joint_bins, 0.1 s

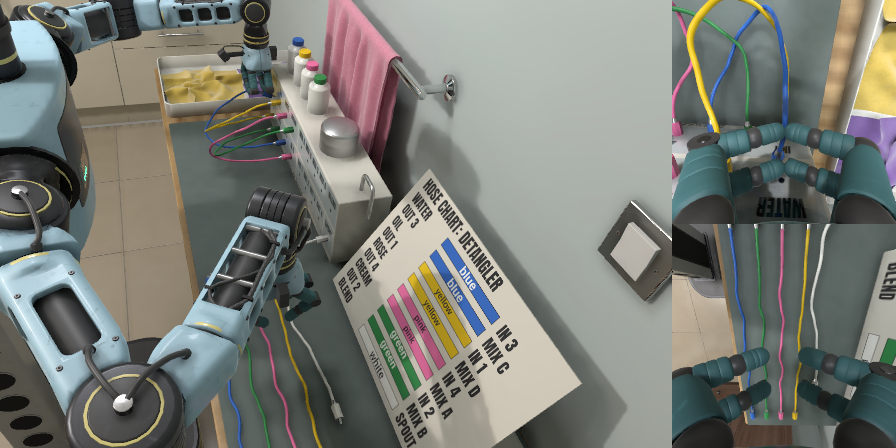R joints 75 76 -79 131 85 -90 55, 362 -261 907, 0 0 -100, 100 0 0, 24, tips 19 -20 109, 19 20 109, -19 20 109, -19 -20 109. L joints 57 64 -51 87 76 -98 -71, 497 405 904, 0 0 -100, -2 100 0, 0, tips 19 8 110, 19 -7 110, -19 -7 106, -19 8 106. Torso joints 659. Base. Camera 224 -723 1590, 31 65 -69, 93 -34 10

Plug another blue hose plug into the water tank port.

128 128 128 128 128 128 128 55 128 128 128 128 128 128 128 128 128 128 128 128 128 128 128 128 128 128 128 0 128 128 128 128 128 128 128 128 128 128 128 128 128 128 128 128
